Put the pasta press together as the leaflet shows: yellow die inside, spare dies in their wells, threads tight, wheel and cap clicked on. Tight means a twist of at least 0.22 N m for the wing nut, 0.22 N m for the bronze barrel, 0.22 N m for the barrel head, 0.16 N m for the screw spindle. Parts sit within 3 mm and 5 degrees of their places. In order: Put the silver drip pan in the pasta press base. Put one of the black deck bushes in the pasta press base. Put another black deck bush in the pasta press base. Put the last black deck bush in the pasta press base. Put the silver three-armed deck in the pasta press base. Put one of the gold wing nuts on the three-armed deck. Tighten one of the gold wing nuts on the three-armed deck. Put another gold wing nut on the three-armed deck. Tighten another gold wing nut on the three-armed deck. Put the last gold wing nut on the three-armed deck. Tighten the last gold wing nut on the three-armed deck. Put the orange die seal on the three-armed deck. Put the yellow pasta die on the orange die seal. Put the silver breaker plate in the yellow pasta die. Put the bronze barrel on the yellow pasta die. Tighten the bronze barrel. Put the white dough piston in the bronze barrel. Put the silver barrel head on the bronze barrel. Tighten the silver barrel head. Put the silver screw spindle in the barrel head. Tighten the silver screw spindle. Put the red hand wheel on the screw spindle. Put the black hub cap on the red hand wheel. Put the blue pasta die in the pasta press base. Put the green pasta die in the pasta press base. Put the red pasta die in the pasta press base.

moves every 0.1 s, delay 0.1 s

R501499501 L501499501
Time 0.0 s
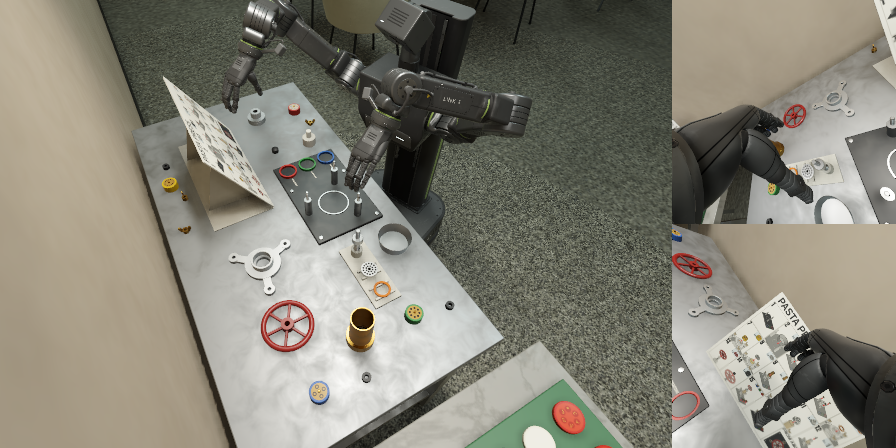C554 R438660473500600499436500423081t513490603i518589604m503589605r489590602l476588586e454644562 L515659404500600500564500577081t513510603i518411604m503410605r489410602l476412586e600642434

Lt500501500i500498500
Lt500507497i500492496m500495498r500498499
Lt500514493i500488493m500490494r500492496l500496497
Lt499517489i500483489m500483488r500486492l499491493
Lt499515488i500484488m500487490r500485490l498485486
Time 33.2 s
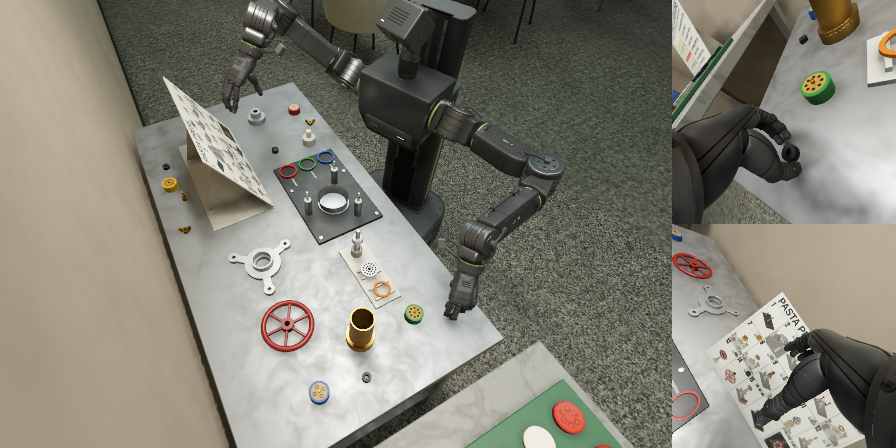C554 R438660473500600500436500423081t513490603i518589604m503589605r489590602l476588586e454644562 L573728353500600500529500596030t513480604i520438605m505438605r492466555l482467550e636685427

L500499501t500491498i499506499m500506499l501500498
Li499506499m500505499r500500498
Lt500493498i500506499m500505499r500500498l500500498
Lt501492498i500506499m500505499r500500498l500500498
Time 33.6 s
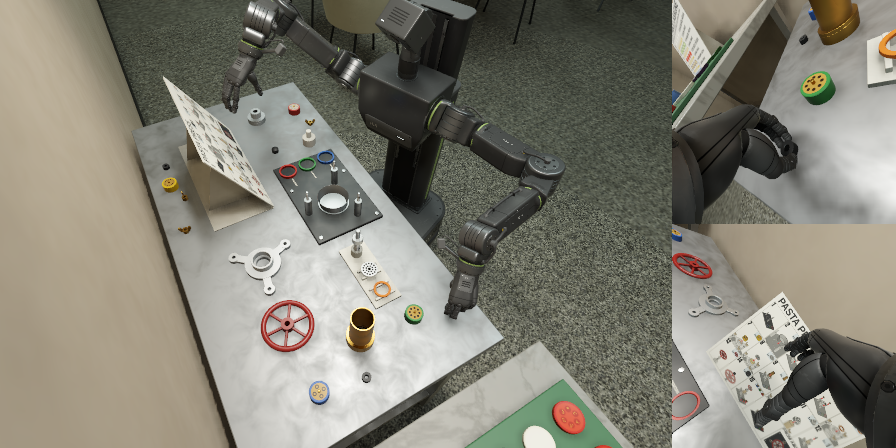C554 R438660473500600500436500423081t513490603i518589604m503589605r489590602l476588586e454644562 L573728353500600500529500596017t513472603i519443605m505444604r492466552l483467547e636685427

Lt501490497i500506499r500500498
L500496501r500500498l500499498
L500488501i499506499m500505499r500499498
L500478502
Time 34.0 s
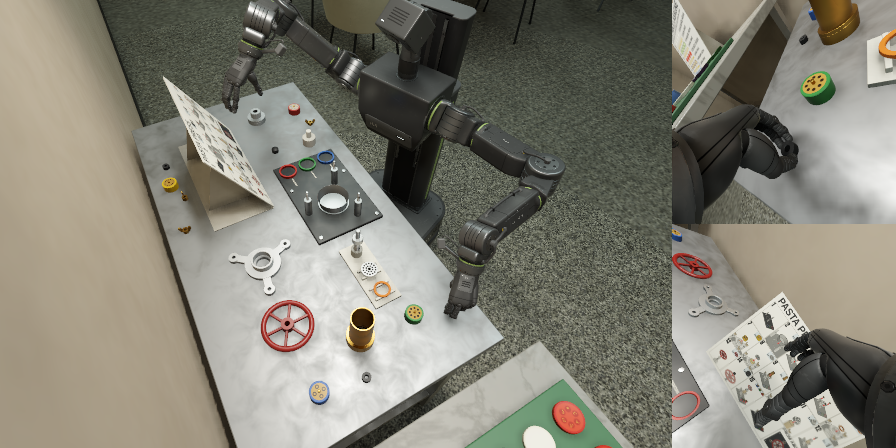C554 R438660473500600500436500423081t513490603i518589604m503589605r489590602l476588586e454644562 L573728353500600500529500596016t513472603i520444605m505445604r492467550l482467545e636685427

L500466502t501489497m500506499l500499499
L499457505
L495452512500502500500i499507498m500506498r500499499
L489454521500504500500
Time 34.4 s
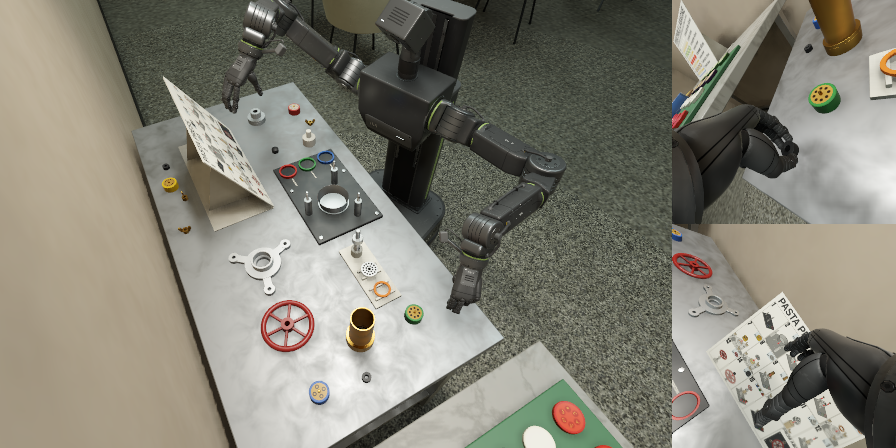C554 R438660473500600500436500423081t513490603i518589604m503589605r489590602l476588586e454644562 L573719354499600500529501596015t514472603i520444605m505445605r492466548l482466543e636683427

L482461533500506499500
L475469541500508499500
L472476546500509499500e501491502
L470479548500509500500t500489496r499499499e500491502
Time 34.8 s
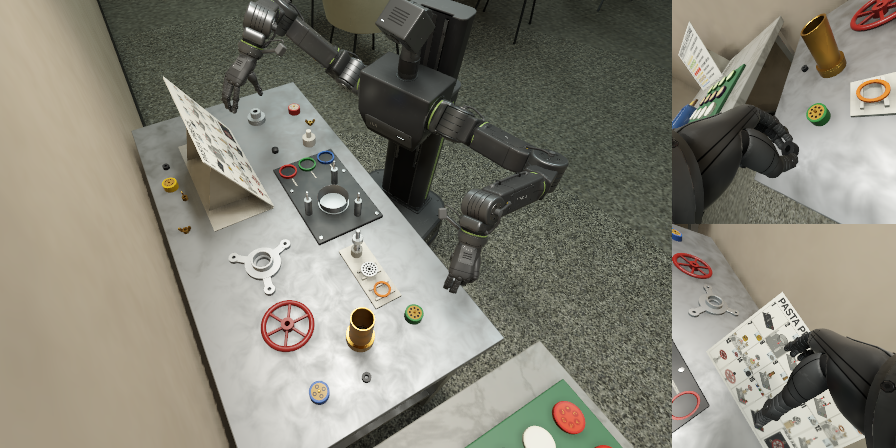C554 R438660473500600500436500423081t513490603i518589604m503589605r489590602l476588586e454644562 L567706364500600499535501594015t514472603i520444605m505445605r492465547l482465543e636680427

L470481549500509500500e498490501
L470483549501509500500e496489500
L469483548501510500500e494484500
L469484548501510500500e493478501
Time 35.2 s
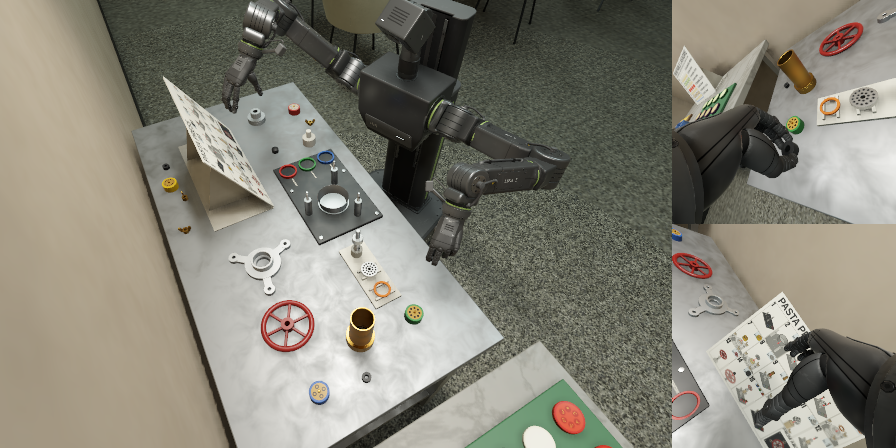C554 R438660473500600500436500423081t513490603i518589604m503589605r489590602l476588586e454644562 L558700379500600499544501590015t514472603i520444605m505445605r491464547l482465543e635677428

L468485549501510500500e490476502
L466487549501509500500e487476500
L463491547501509500500e483474499
L461494545501509501500e480470500
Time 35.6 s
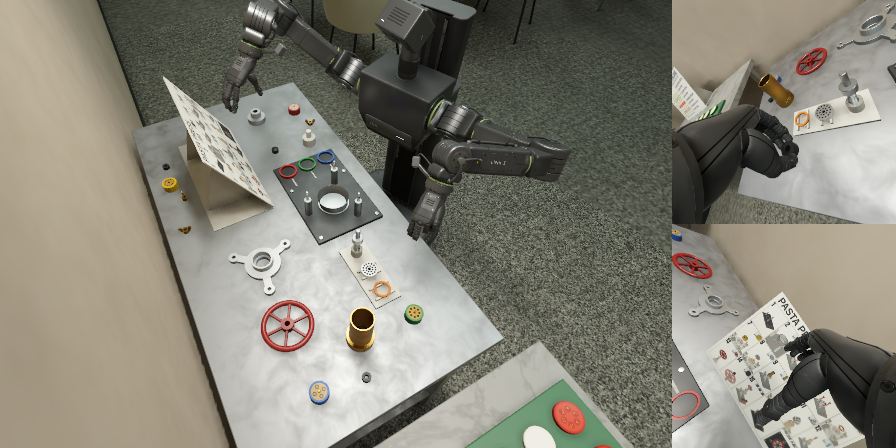C554 R438660473500600500436500423081t513490603i518589604m503589605r489590602l476588586e454644562 L549696392500600499552501585015t514472603i520444605m505445605r491464547l482465543e633671428

L460496544501510501500e477470500
L460498544501510501500e474472499
L459499543501510500500
L458501542500510500500
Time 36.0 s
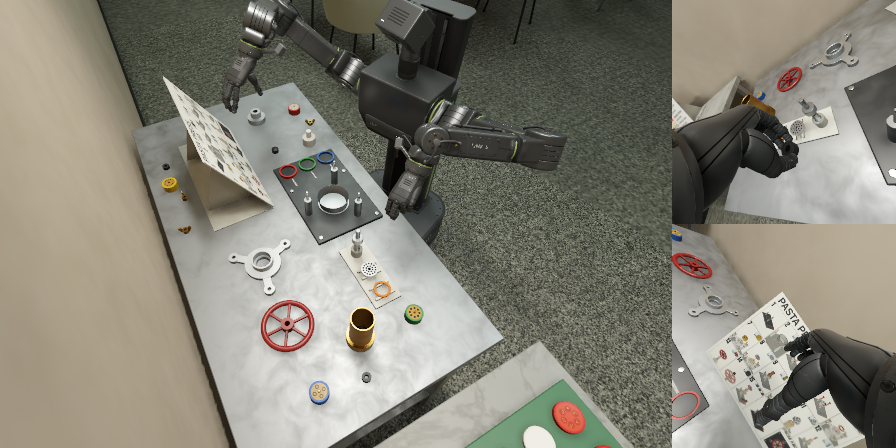C554 R438660473500600500436500423081t513490603i518589604m503589605r489590602l476588586e454644562 L537694406500600499560501580015t514472603i520444605m505445605r491464547l482465543e626662428

L458502542500509500500
L459502541500509501500e464479499
L463504538501508501500e465481501
L469506532501507501500
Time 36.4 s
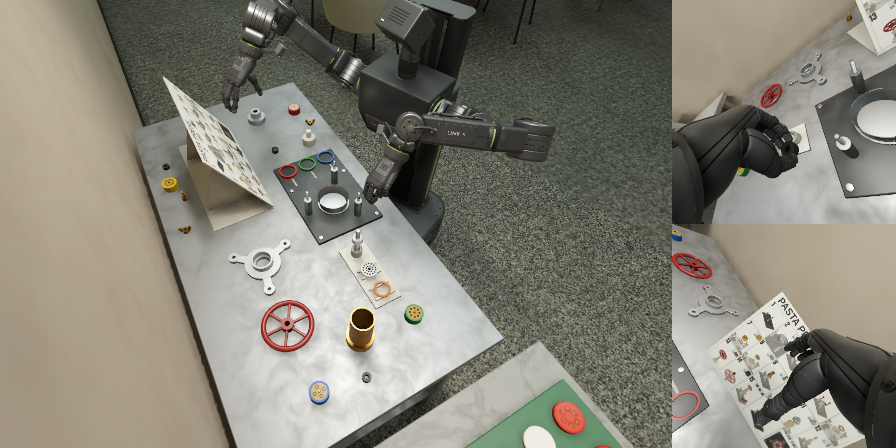C554 R438660473500600500436500423081t513490603i518589604m503589605r489590602l476588586e454644562 L523694420500600499569501573015t514472603i520444605m505445605r491464547l482465543e613653428

L479511522501505501500
L489514513
hold
L499506502
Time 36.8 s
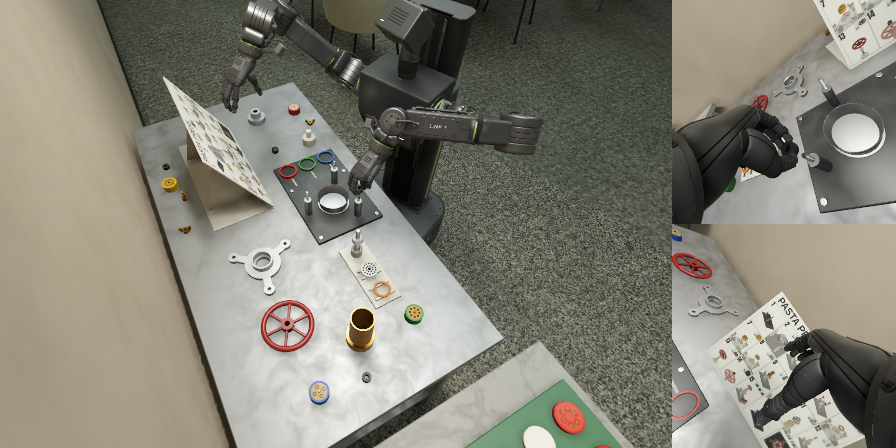C554 R438660473501600500436500423081t513490603i518589604m503589605r489590602l476588586e454644562 L516697427500600499572500569015t514472603i520444605m505445605r491464547l482465543e608651428

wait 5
L501500500
hold
hold
L501500500
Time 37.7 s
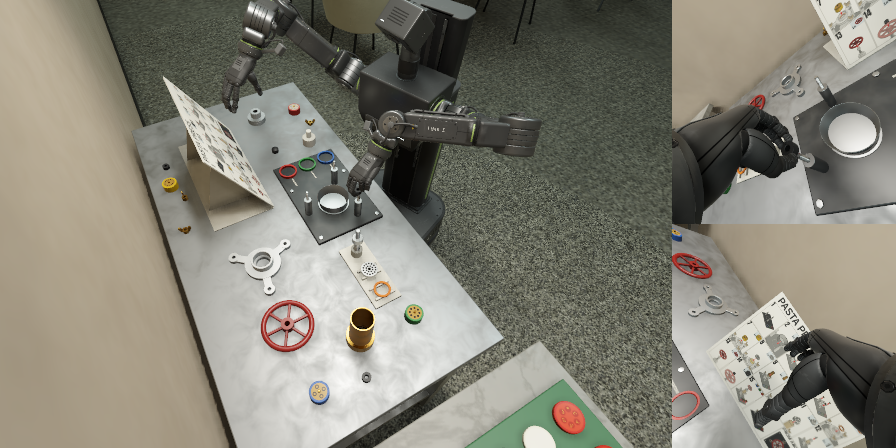C554 R438660473501600500436500423081t513490603i518589604m503589605r489590602l476588586e454644562 L516699427499600500573501569015t514472603i520444605m505445605r491464547l482465543e607652427

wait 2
Lt499489497i500506499m500507497
L502500502
L502500503
L503501504
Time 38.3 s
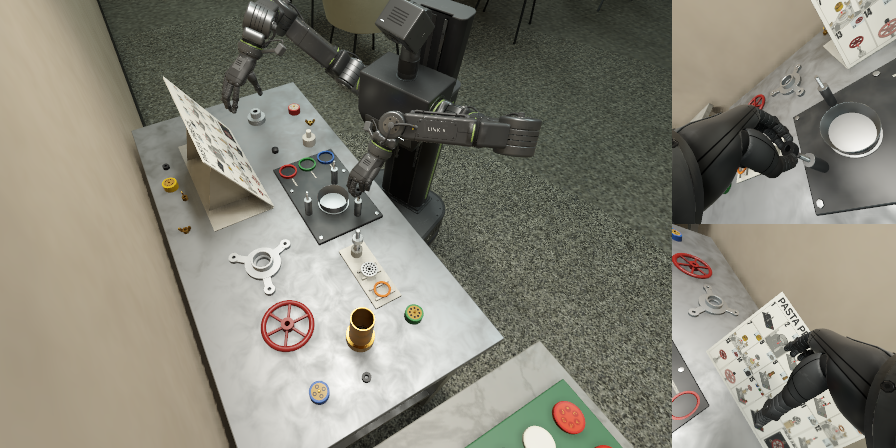C554 R438660473501600500436500423081t513490603i518589604m503589605r489590602l476588586e454644562 L516699427499600500573500569015t513472604i520445605m505446604r491464547l482465543e608652427

L502502503
L501503502
L501503501
L500503501
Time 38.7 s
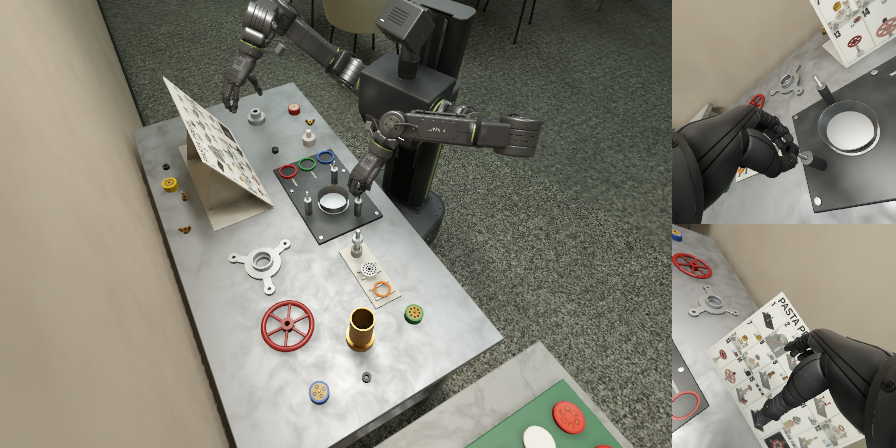C554 R438660473501600500436500423081t513490603i518589604m503589605r489590602l476588586e454644562 L516700428499600500573501569015t513473604i521445605m505446604r491464547l482465543e608652427

L501503501
L500503501
L501503501t501488496
L500503501
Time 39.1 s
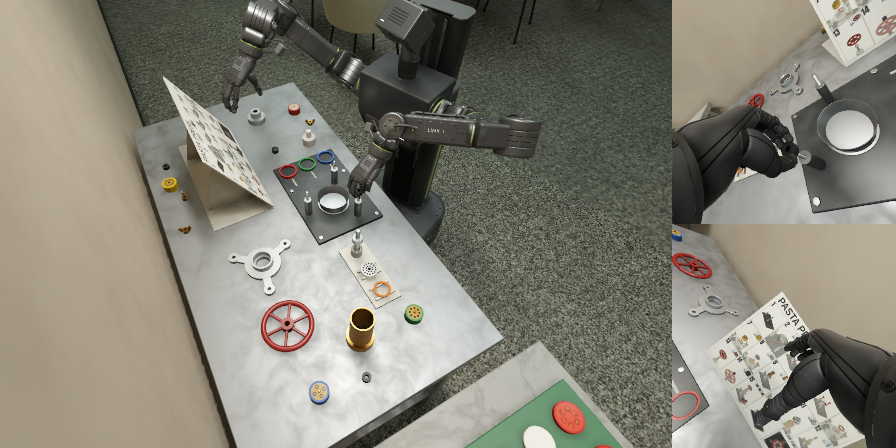C554 R438660473501600500436500423081t513490603i518589604m503589605r489590602l476588586e454644562 L516701428499600500573501569015t513473604i521445605m505446604r491464547l482465543e608652427

L500503501
hold
L500503501
L501503501
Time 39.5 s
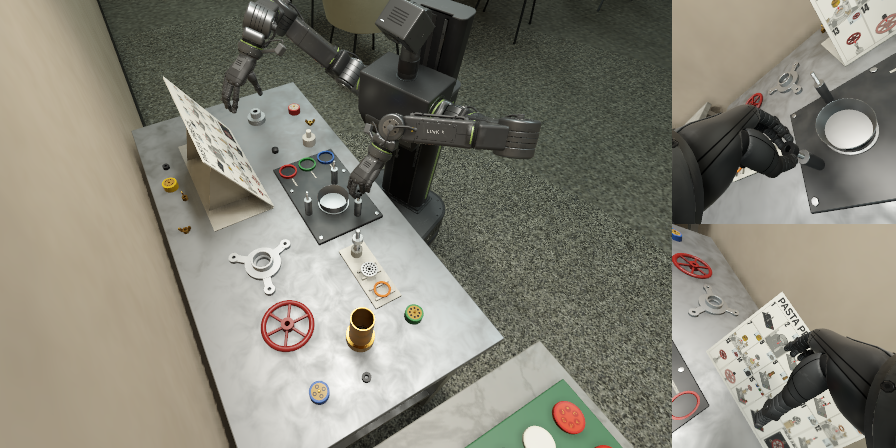C554 R438660473501600500436500423081t513490603i518589604m503589605r489590602l476588586e454644562 L516702428499600500573500569015t513473604i521445605m505446604r491464547l482465543e607653427

L501504501
L501505500
L501506500
L501506501
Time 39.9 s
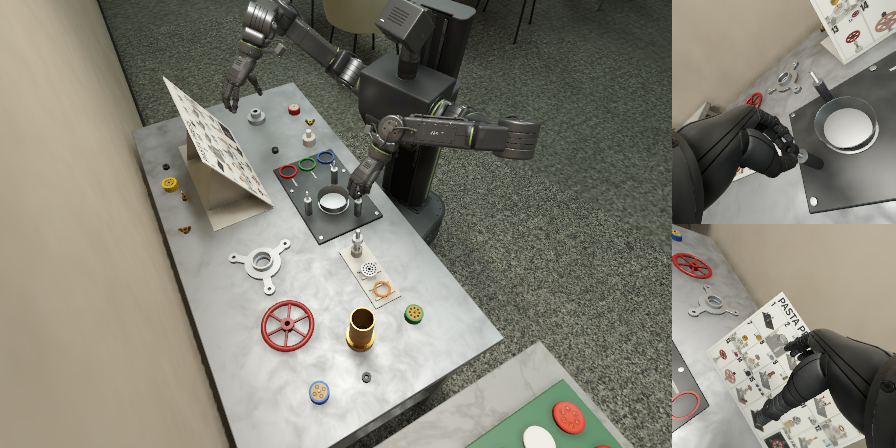C554 R438660473501600500436500423081t513490603i518589604m503589605r489590602l476588586e454644562 L516703428499600500573501569015t513473604i521445605m505446604r491464547l482465543e607653426

L501507501
L500507501
L500507500t502488496i498505499
L500507500
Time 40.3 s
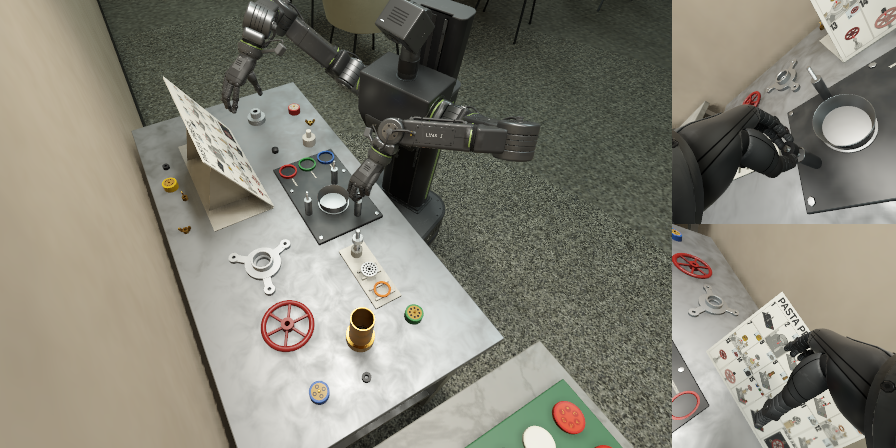C554 R438660473501600500436500423081t513490603i518589604m503589605r489590602l476588586e454644562 L516705428499600500573501569015t513473604i521445605m505446604r491464547l482465543e607654426

L501507501
L501507501
L501506501
L501504500
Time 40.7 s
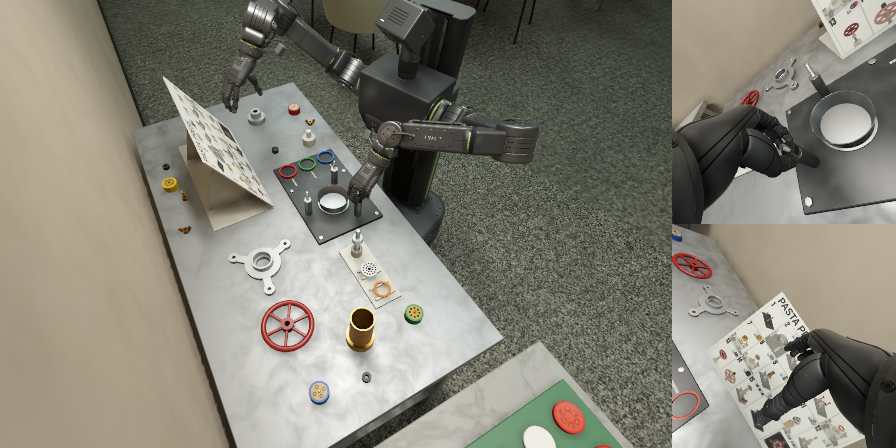C554 R438660473501600500436500423081t513490603i518589604m503589605r489590602l476588586e454644562 L516708428499600500573501569015t514473604i519445606m505446604r491464547l482465543e607655425

L501503500e499498501
L501503500
hold
L500503501
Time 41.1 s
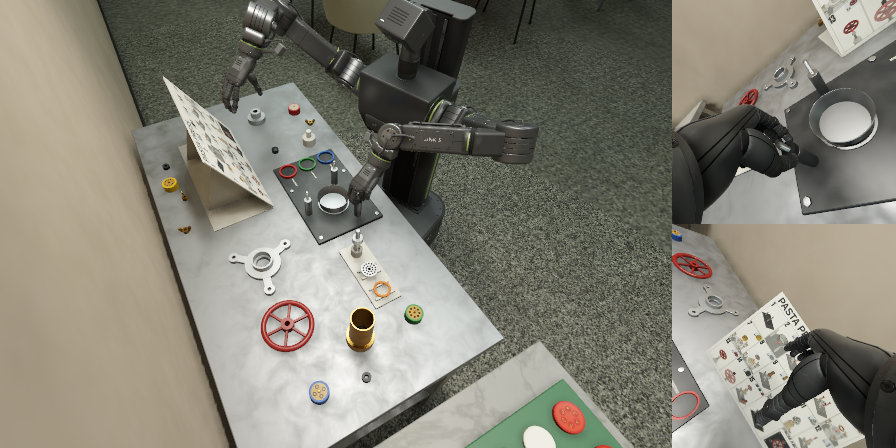C554 R438660473501600500436500423081t513490603i518589604m503589605r489590602l476588586e454644562 L516709428499600500573501569015t514473604i519445606m505446604r491464547l482465543e607655425

L500499500
hold
hold
L501500501
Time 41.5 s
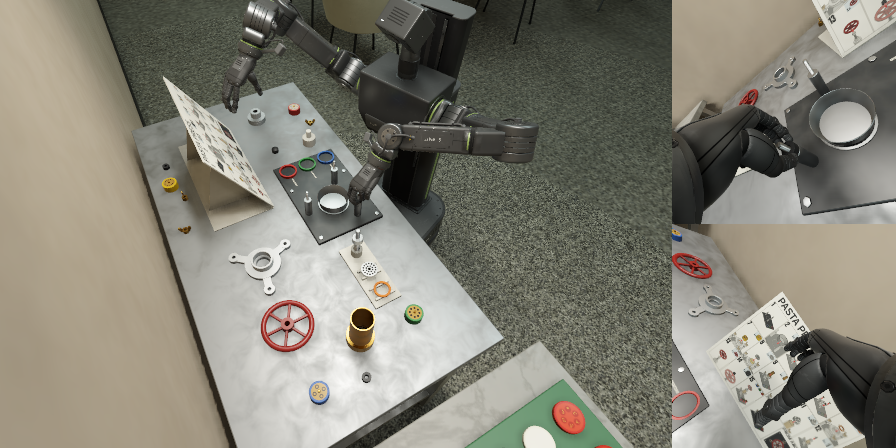C554 R438660473501600500436500423081t513490603i518589604m503589605r489590602l476588586e454644562 L516709428499600500573501569015t514473604i519445606m505446604r491464547l482465543e607654425

Lt499488496m500505498
hold
Lt499491498i500504499m500504499
Lt500498500i500501500m500501500
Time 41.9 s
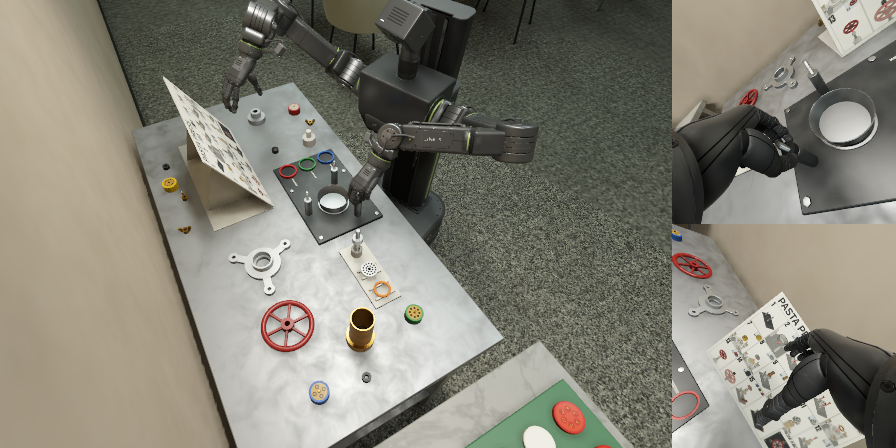C554 R438660473501600500436500423081t513490603i518589604m503589605r489590602l476588586e454644562 L516709428499600500573501569015t514472604i519445606m505446604r491464547l482465543e607655425

Lt501501500i500499500m500499500
Lt501501500i500498500
Lt500502500i500498500m500498500
Lt500502500i500497500m500498500
Lt499508500i499494500m500493500r500500501l500500501
Lt499510500i500493499m500492500r500501503
